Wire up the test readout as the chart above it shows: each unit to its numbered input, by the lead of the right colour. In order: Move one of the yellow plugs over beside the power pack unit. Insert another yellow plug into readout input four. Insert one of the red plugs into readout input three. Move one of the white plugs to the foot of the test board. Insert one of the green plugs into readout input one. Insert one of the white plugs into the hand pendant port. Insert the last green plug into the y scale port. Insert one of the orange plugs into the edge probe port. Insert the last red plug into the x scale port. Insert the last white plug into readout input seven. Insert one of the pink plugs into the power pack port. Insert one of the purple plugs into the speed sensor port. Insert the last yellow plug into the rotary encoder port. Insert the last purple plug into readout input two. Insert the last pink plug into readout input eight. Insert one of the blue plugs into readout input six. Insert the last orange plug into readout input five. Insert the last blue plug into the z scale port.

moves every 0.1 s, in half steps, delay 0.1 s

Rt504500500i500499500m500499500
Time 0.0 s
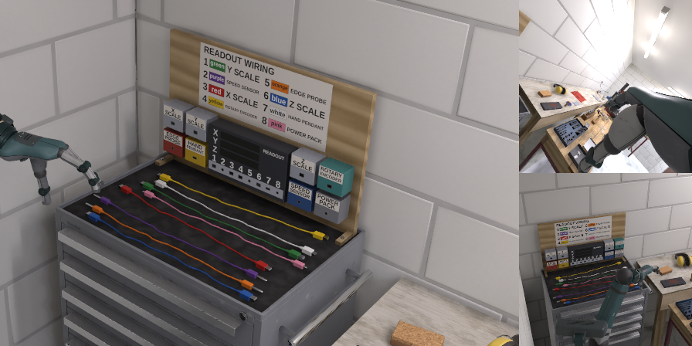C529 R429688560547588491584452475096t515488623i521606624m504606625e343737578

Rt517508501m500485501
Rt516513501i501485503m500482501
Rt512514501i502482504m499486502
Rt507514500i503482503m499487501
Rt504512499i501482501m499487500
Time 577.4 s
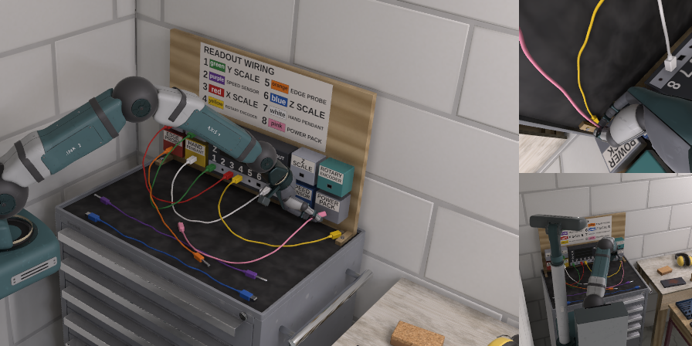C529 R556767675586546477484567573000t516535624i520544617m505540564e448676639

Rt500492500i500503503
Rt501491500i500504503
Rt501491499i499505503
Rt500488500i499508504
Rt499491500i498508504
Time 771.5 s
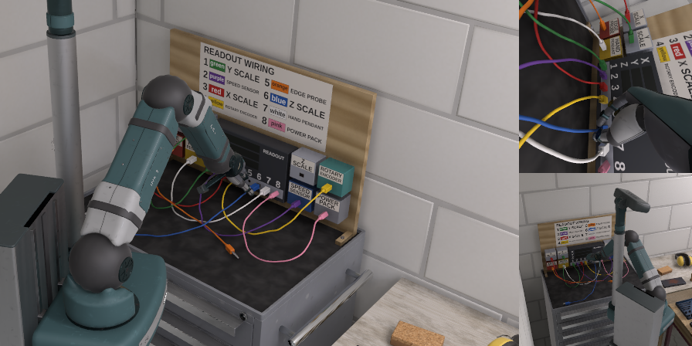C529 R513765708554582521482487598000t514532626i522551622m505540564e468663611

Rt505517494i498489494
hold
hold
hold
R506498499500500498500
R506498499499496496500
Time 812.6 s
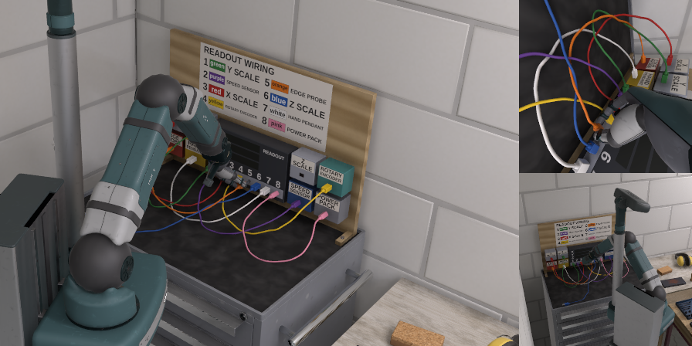C529 R506764711570568522446529579000t513532625i523553624m505540564e464663613

hold
hold
Rt504491500i500502500
Rt507492500i500504500
Rt509492499i500505500
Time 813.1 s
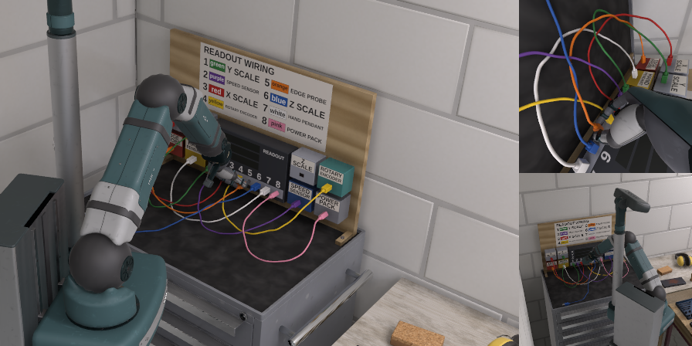C529 R506764711570568522446529579005t517527625i523554624m505540564e464663613

Rt501490499
Rt496491499i500501500
Rt494495500i500499501
hold
Ri500499500
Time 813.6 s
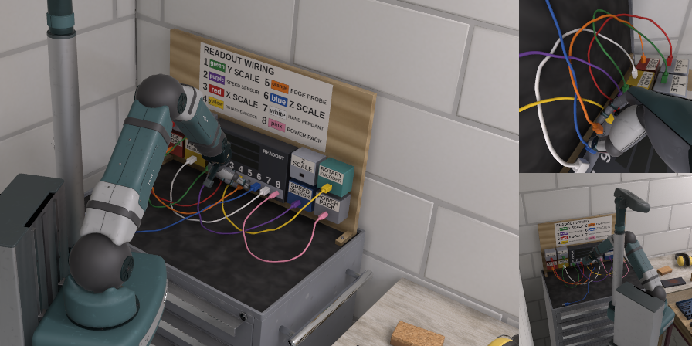C529 R506764711570568522446529579016t515517624i523556624m505540564e464663613

Ri500498499
Ri500497499
hold
hold
hold
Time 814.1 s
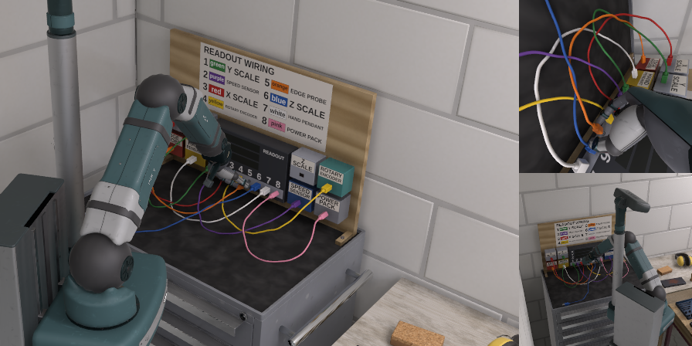C529 R507764711570568522446529579014t515517624i523553623m505540564e464663613

Ri500500501
Ri500502501
Ri500503501
Ri500503500
Ri500501499
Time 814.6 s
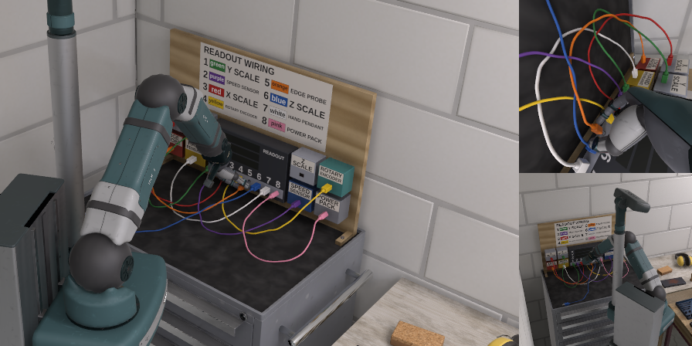C529 R507764711570568522446529579015t515517624i523555624m505540564e464663613

R500500500i500500499
Ri500499500
hold
R496500498502500500500
R495498495506502501500
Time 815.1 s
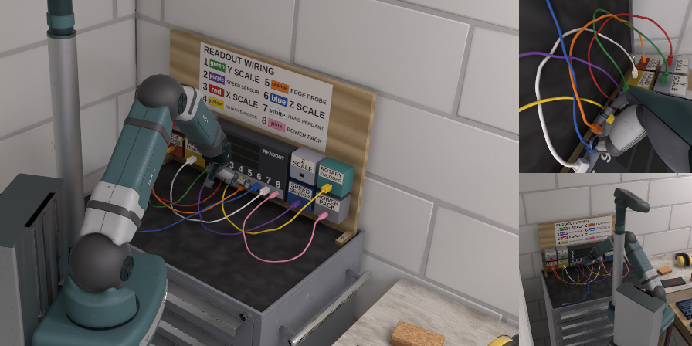C529 R506764710570568523446528580015t515517624i523554624m505540564e464663612

R493498495508504503500
R493498495510506503500t500502500i499501501
R495498495514508504500t500504500
R497498496513508506500i499501501
R498500498513508506500t500503500
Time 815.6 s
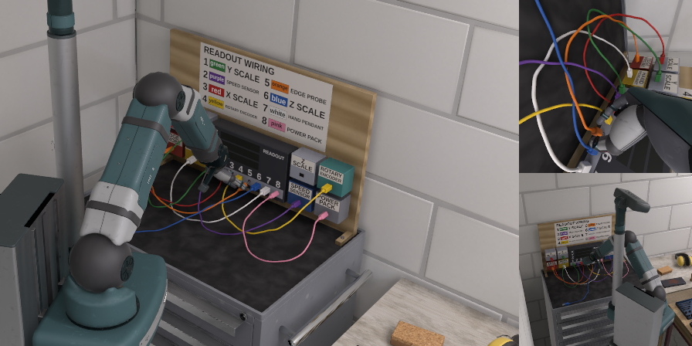C529 R505764709568568526451517585012t515521624i522555625m505540564e463661611

R498500498513508506500
R500500498513508506500
R500500496515508506500t500501500
R500500496515508506500
R498500498513506506500
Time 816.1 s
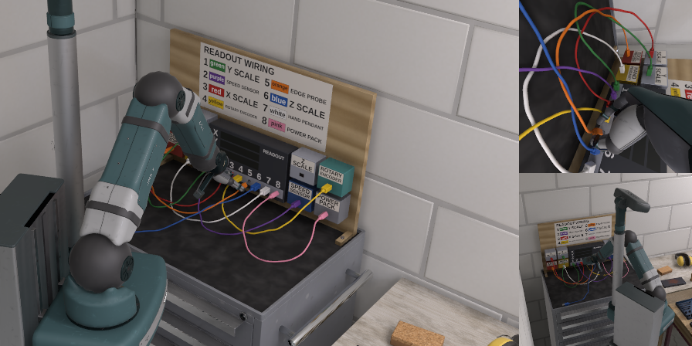C529 R504764709567568529457503590011t515522624i521555625m505540564e463661611

R498500498513506506500
R500500496513506506500
R500502496513506506500
R500502496515506506500
R500502496515506506500
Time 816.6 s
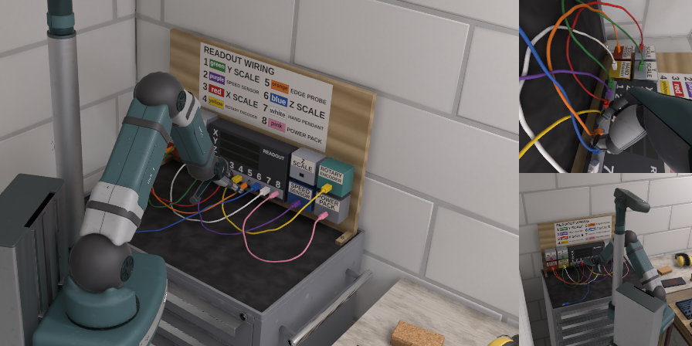C529 R504764708565568534463488592010t515522624i521555625m505540564e464662611

R500502496515506506500
R500500496513506506500
R503502494513506506500
R503502494513506506500
R502502496511504505500
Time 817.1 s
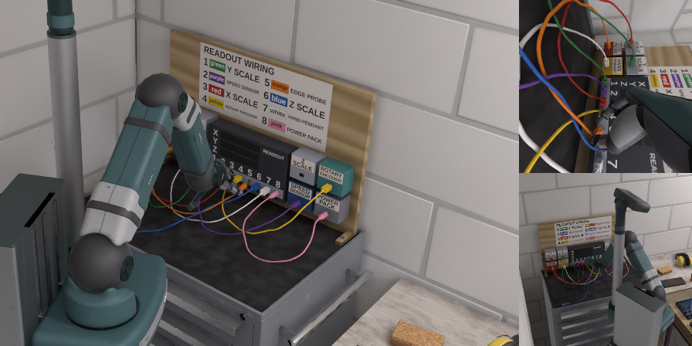C529 R505765708563567539469476592010t515522624i521555625m505540564e465663612

R500500498510504503500
R500500498
hold
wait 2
R502502500
R502504500
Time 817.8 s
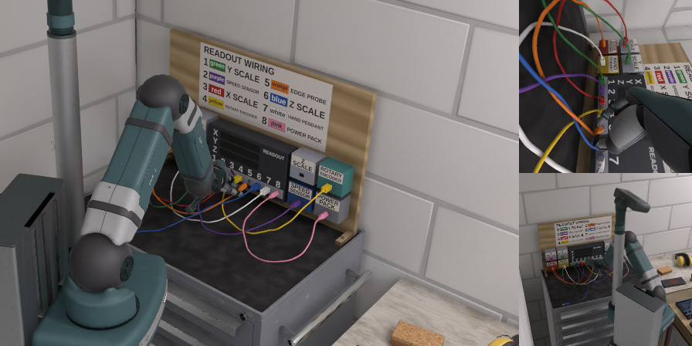C529 R505765707563566541471471591010t515522624i521555625m505540564e465663612

R502504500
R502504500
hold
hold
hold
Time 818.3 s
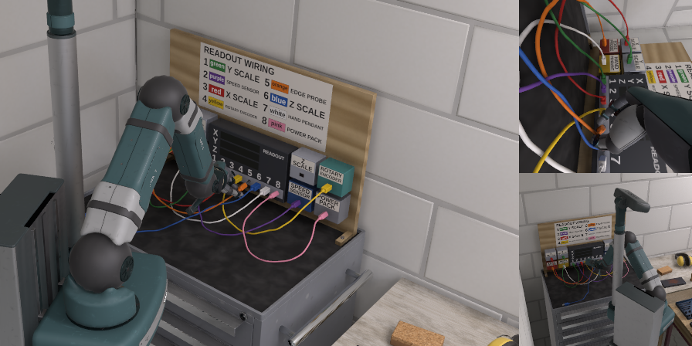C529 R505766708563566541471471591010t515522624i521555625m505540564e466664613

Rt500511500i499492497
hold
Rt500510500i499492496
Rt501507499i499492496
Rt501506499i500493496
Rt502506499i500492495
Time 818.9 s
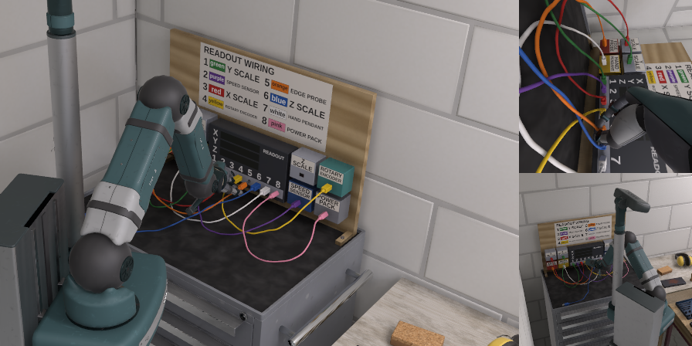C529 R505766707563566541471472591000t514531625i520549622m505540564e465664613

Rt503508499i500491495
Rt503509499i499491495
Rt502506499i498492495
hold
Rt501505498
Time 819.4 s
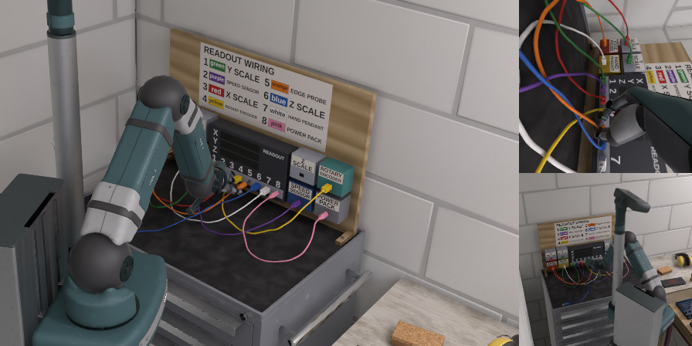C529 R505766707563566541471471591000t516534625i523543619m505540564e465664613

Rt500505498i497496497
Rt499495499i498498499
Rt500489500i500501502
Rt502487500i500501501
Rt501492500i500503502
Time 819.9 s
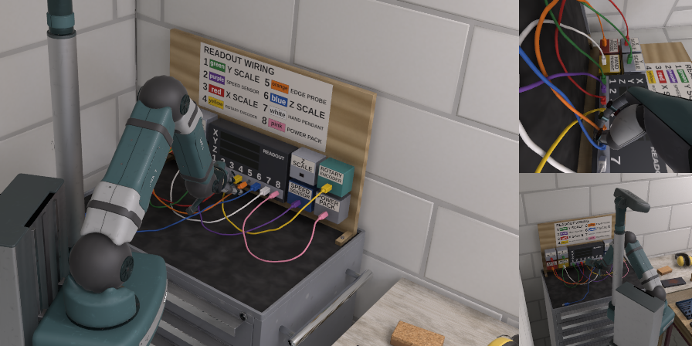C529 R505766708563566541471471591000t514527624i522544620m505540564e465664613

Rt500499500i501505503
Rt500503500i501506503
Ri502505502
Ri501500499
Ri500496497
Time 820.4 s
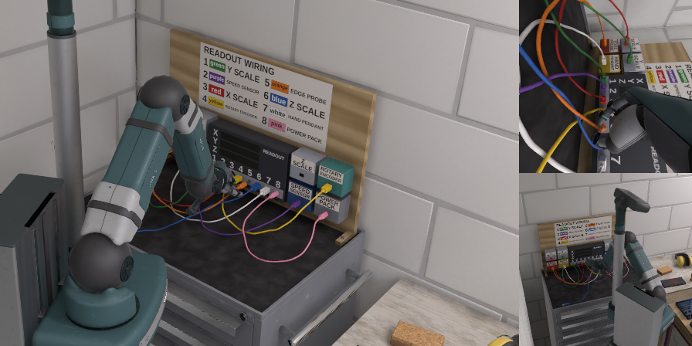C529 R505766707563566541471471591005t515525624i524550623m505540564e466664613

Ri499496498
Ri498498499
hold
Ri499499500
Ri499499500
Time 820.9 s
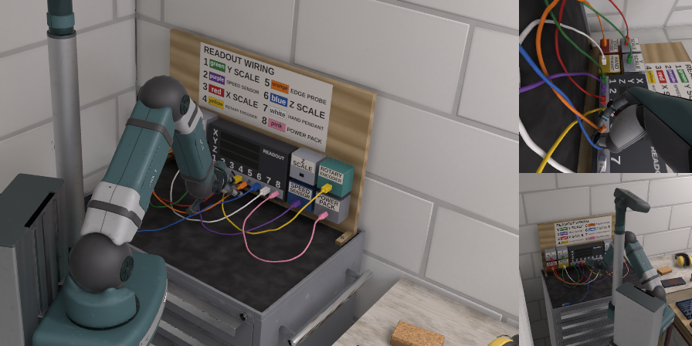C529 R505766708563566541471471591003t515525624i522547621m505540564e466664613

R500498500
R500494502i499498500
R500494504
R500494504
Ri500500499
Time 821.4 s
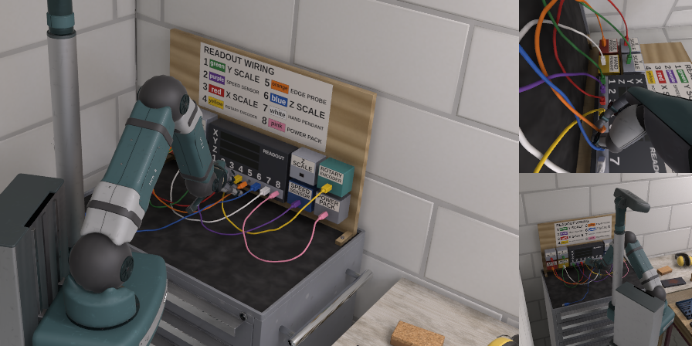C529 R505765708563566541471472591002t515525624i521545621m505540564e465664613

R500496502500500500500i502503500
Ri502505501
Ri503505501
Ri502505501
Ri501504502
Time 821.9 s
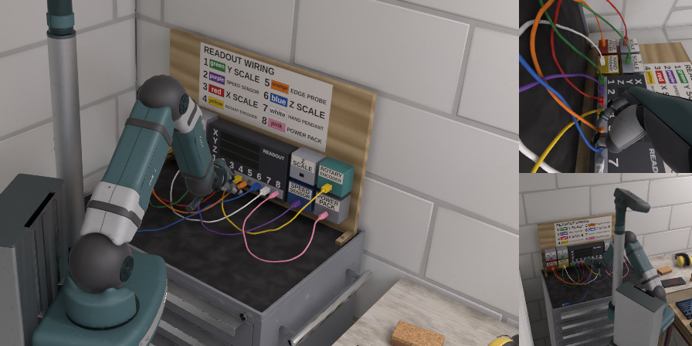C529 R505764708563566541471472591004t515525624i524549621m505540564e465663612

Ri499500501
Ri497495499
Ri498495499
Ri498495499
Ri498493498
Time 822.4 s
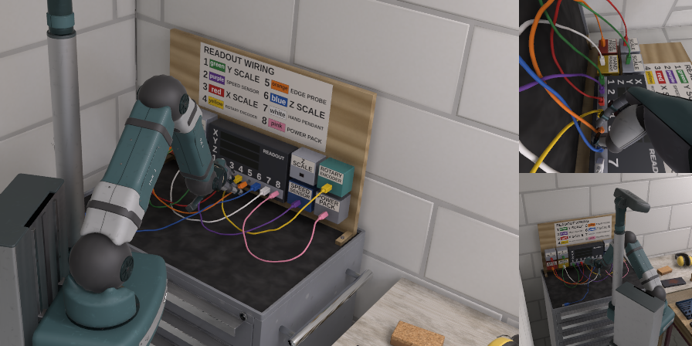C529 R505765709563566541471472591004t515525624i522548622m505540564e465664612

R502500498502502502500t500501500i499493497
R502498498503504508500
R504496499504506513500i501501499
R504496499504506513500i502505501
R502496498503504508500i502505501
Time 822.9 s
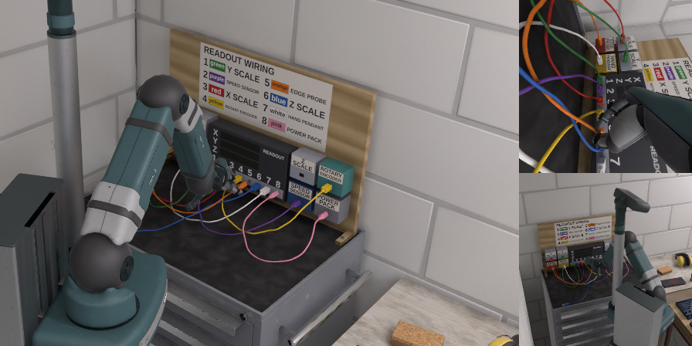C529 R505764708560569540476468591002t515525624i522545621m505540564e465663612

Ri502505501
Ri500505501
Ri499503501
Ri499501501
Rt500507500i498497499
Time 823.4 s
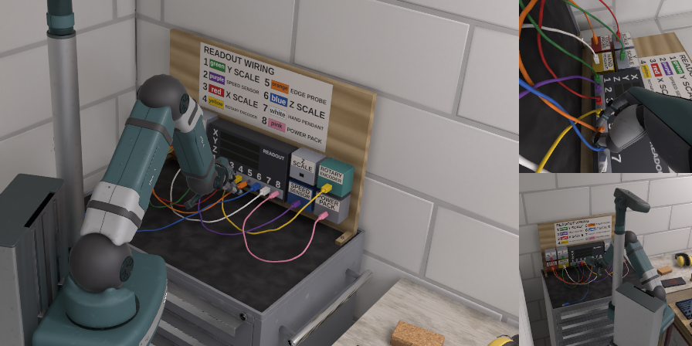C529 R505764708558571540478466592003t515526624i522548621m505540564e465663612

Ri498494498
Ri498492496
Ri499491495
Rt501507499i499489494
Rt503511498
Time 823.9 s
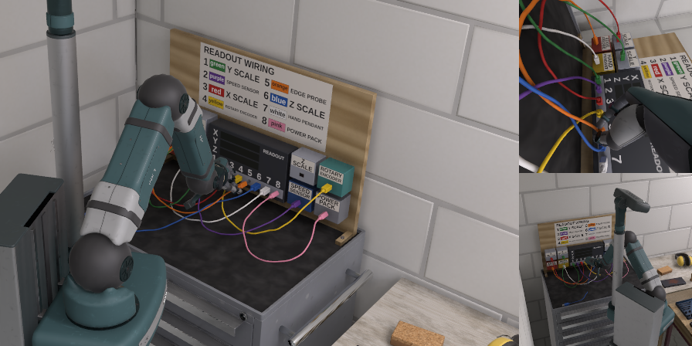C529 R505764708558571540478466592000t514528625i521546620m505540564e465663612

Rt503514498i499492495
Rt502514497i498496496
Rt502514497i499497497
Rt503514497i500497498
Ri501497498
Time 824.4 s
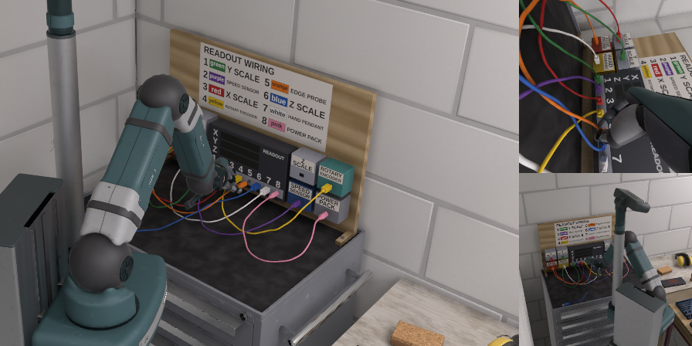C529 R505764708558571540478467592000t514532625i520545619m505540564e465663612

hold
hold
R503500504
R503502504
R503504504
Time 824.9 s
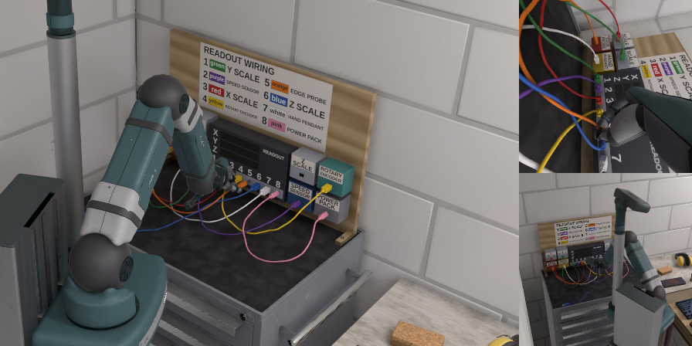C529 R505764708558571540478466592000t515534625i520546619m505540564e465663612

R503504506
hold
R505502507
R505502509
R505500509
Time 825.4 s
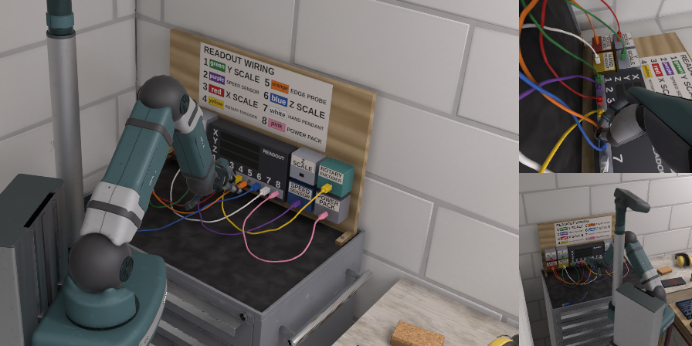C529 R505765708558571540478466592000t515534625i520546619m505540564e466664613

R505500509
R505500507
hold
R503500506
hold
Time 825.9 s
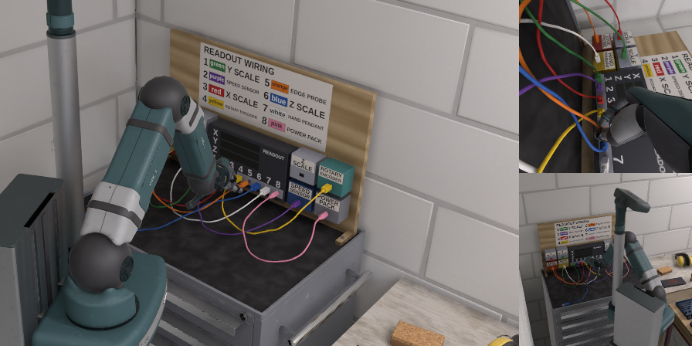C529 R506765709558571540478466592000t515534625i520546619m505540564e466664613

R503498504
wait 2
R505498507
hold
R507498509
R507498509502500500500
R507498511
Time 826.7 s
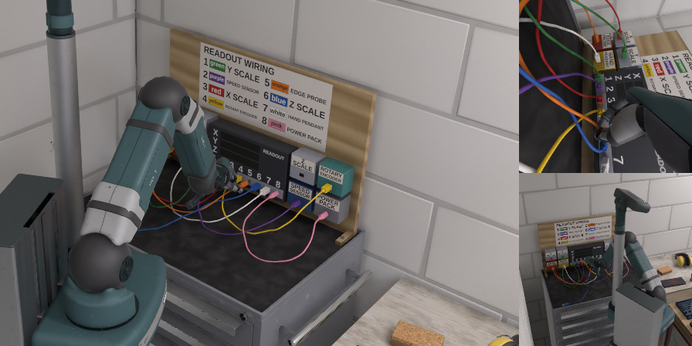C529 R506765710558571540478467592000t515533625i520546619m505540564e466665613

R509498511t500499499i500498501
R509498511t500497498i500496500
R509498511t500498498i500496500
R509498509t500502498i501501502
R509498507t501509498i501506503
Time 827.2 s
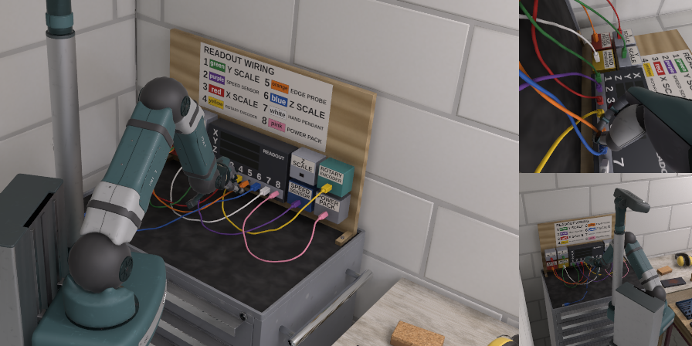C529 R506765711558571540478466592000t514526624i520540618m505540564e466665614

Rt501512499i501508504
hold
hold
hold
Ri500504501
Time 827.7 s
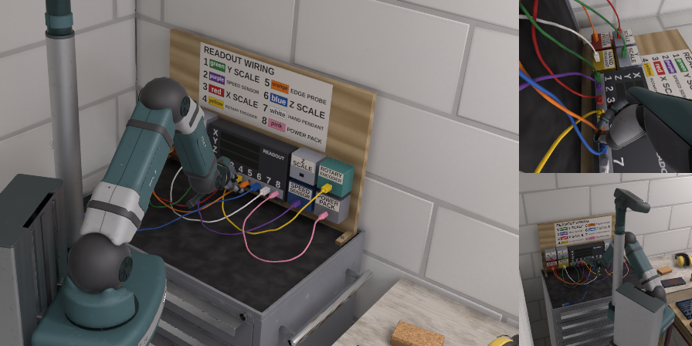C529 R506765711558571540478466592000t515529625i520542619m505540564e466665613

Rt500509498i500506502
Ri500507502
R509496511t500509498i499510504
R508496513i499510505
Rt499508498i500508504
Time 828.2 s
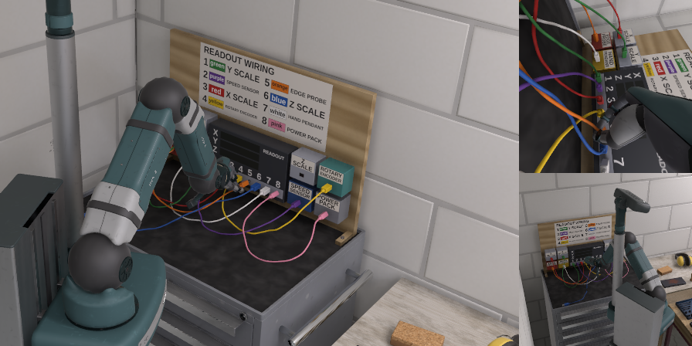C529 R506765711558571540478466592000t514530625i520544618m505540564e466665614

R508496513
hold
R508496515
R510496515
R510496515
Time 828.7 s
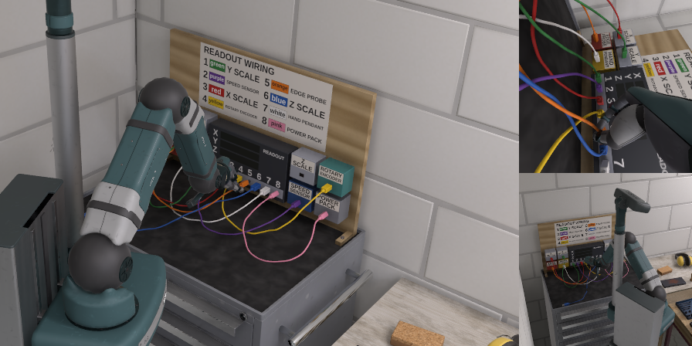C529 R506765711558571540478466592000t514530625i520543617m505540564e466666614

hold
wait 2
R508496513
R510496515
hold
R510498515
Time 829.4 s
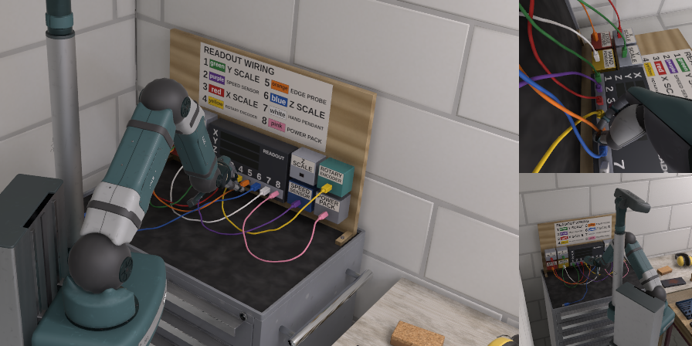C529 R507765712558571540478466592000t514529625i520543617m505540564e466666614

R510498517
R510496515
R508496513
hold
hold
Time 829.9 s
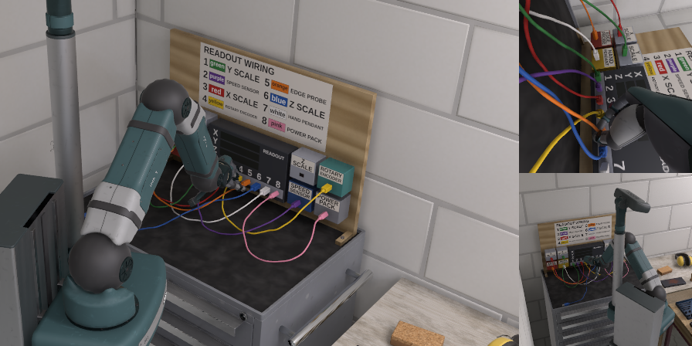C529 R507765713558571540478466592000t514529625i520543617m505540564e467666615

hold
R508496513
hold
R510496513
hold
R510496513
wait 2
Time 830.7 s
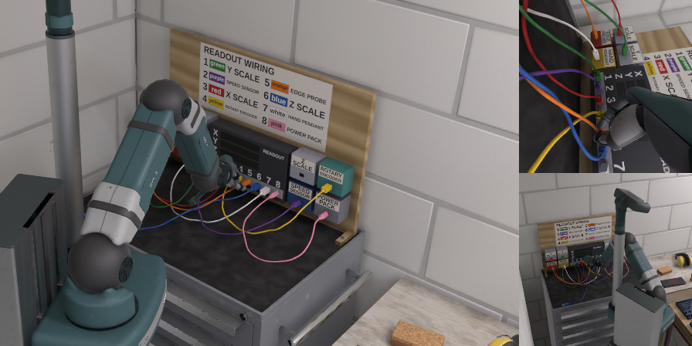C529 R507765713558571540478466592000t514529625i520543617m505540564e467667615

hold
R507496509
R505496507
R503496504
R504496502
R502496500t502508498i501500501
R500496500i500497500
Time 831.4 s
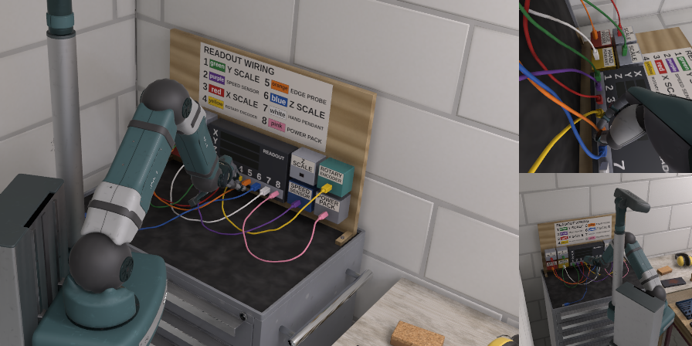C529 R508765713558571540478466591000t514531625i521545618m505540564e467666614

R498496498i500496499
R497496496
R497498494i500497500
R495498491i499498500
hold
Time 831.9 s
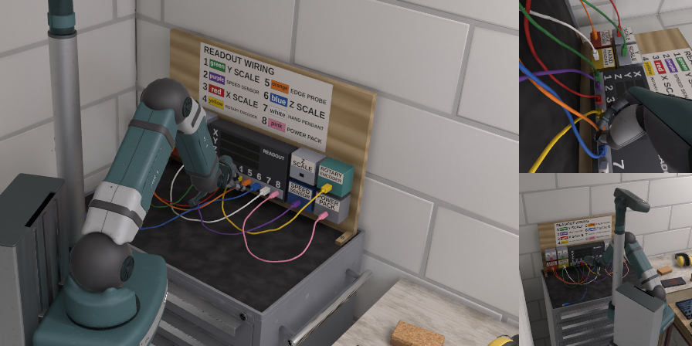C529 R507765712558570541478466591000t514531624i520545620m505540564e466666614

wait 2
Rt502488500i501500500
Rt504488500
Rt505487500
Rt500496500
Rt498502500i500501500
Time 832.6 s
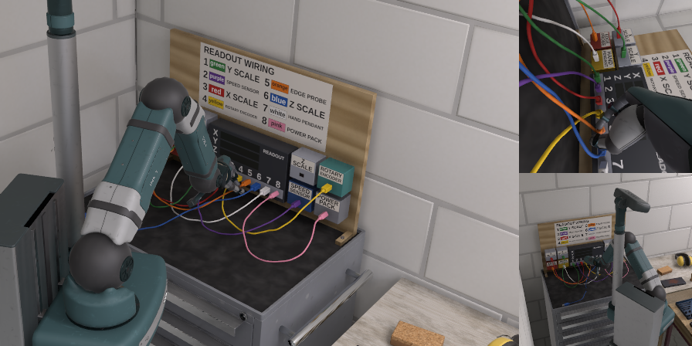C529 R506765712558570541478466591009t517519624i521545620m505540564e466665614

Rt498505500
Ri500502501
hold
hold
R495482495498500500500
R489460489496500501500
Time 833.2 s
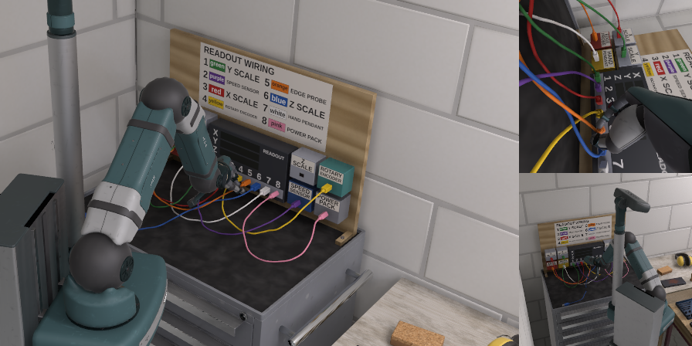C529 R506764712558571540478466591006t515523625i521547621m505540564e466664613

R481442473491500507500t500501500
R479434459486502512500
R478434449481506520500
R481442445479510526500
R485454440476514527500
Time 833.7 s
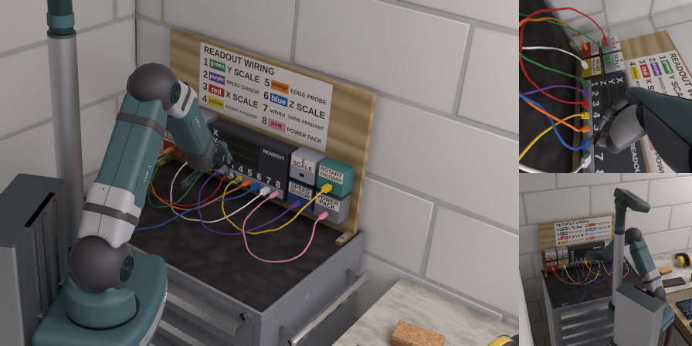C529 R501749702551581530484475595005t515524624i521547621m505540564e460649597

R492466433478516528500
R501478424481518526500
R512484419481522524500
R524490418483524522500
R534494418486526518500
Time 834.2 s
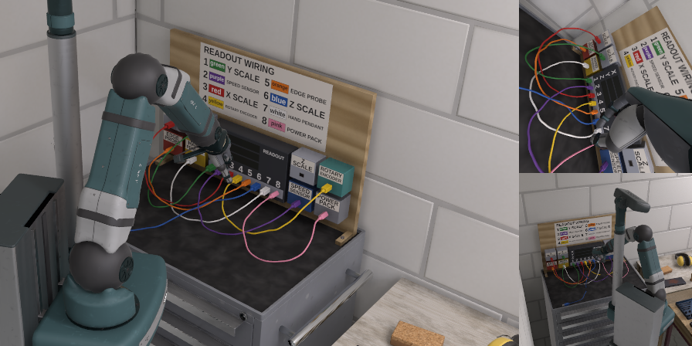C529 R501742679532595506507492599005t515524625i521547621m505540564e457642583

R540496418488526517500
R544494419488528517500
R546494419490528515500
R546496419492528513500
R547498417492528513500
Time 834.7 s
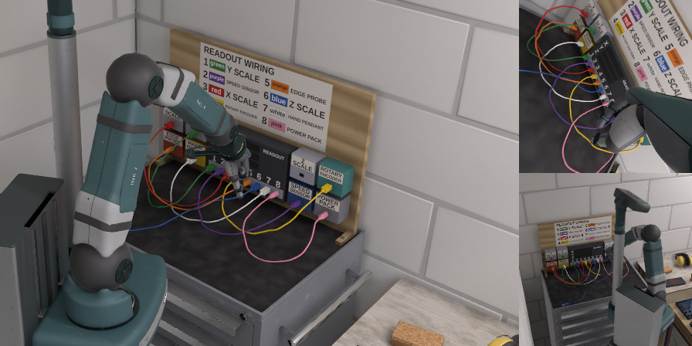C529 R511741658517598491532503595005t515524625i521547621m505540564e456638573

R547498417492530513500
R545498415495530511500
R543498415497530512500
R539498412497532512500
R537500410497532510500
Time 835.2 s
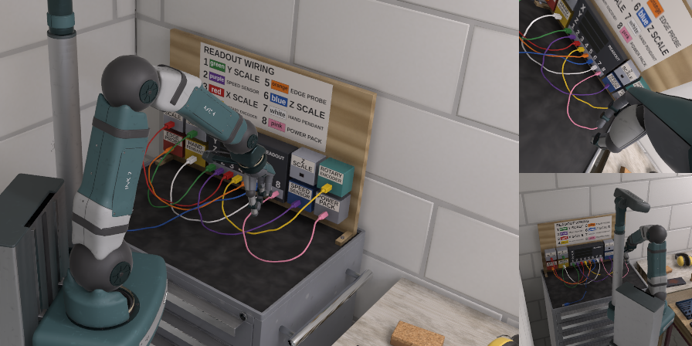C529 R521741636502599484556512582005t515524625i521547621m505540564e455637565

R533502409497532510500
R530502407497532510500
R526500406497532510500
R524500404499534510500
R524502402499534508500
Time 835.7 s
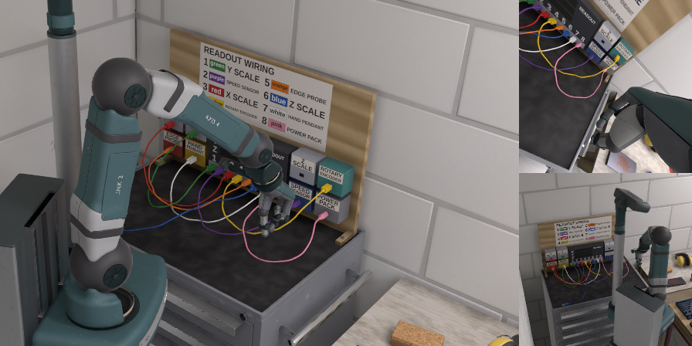C529 R526741615490598484575518564005t515524625i521547621m505540564e452636559

R522504402499534508500
R520504402499536508500
R518504401499536508500
R517504399499536508500
R515504399501536506500
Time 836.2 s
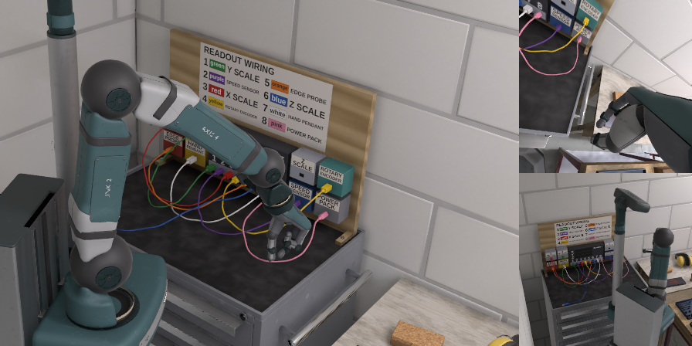C529 R530742591478597490590525537005t515524625i521547621m505540564e449635555

R513506399501536504500
R511506399501536504500
R509506398501538504500
R504506402501536504500
R502506418502528502500
